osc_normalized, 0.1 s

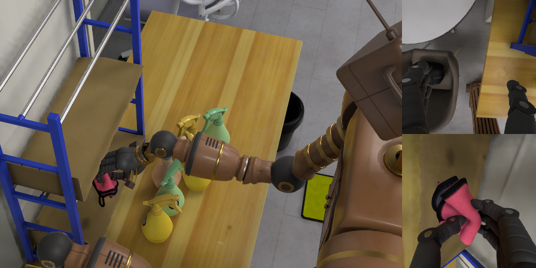R 763 -176 163, 72 14 -68, 64 23 73, 12, tips 0 -12 143, 23 11 145, 0 17 147, -23 11 145. L 699 237 223, 0 0 -100, 0 -100 0, 126, tips 0 76 145, 23 -74 147, 0 -74 147, -23 -74 147. Camera 278 818 1640, 13 -63 -76, -97 -25 4

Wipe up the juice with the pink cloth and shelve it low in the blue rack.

[0.045, 0.005, -0.042, 0.018, 0.020, -0.011, 1.00, 0.000, 0.000, 0.000, 0.000, 0.000, 0.000, 0.000, 0.000, 0.000, 0.000, 0.000, 0.000, 0.000, 0.000, 0.000, 0.000, 0.000, 0.000, -1.00, 0.000, 0.000, 0.000, 0.000, 0.000, 0.000, 0.000, 0.000, 0.000, 0.000, 0.000, 0.000]
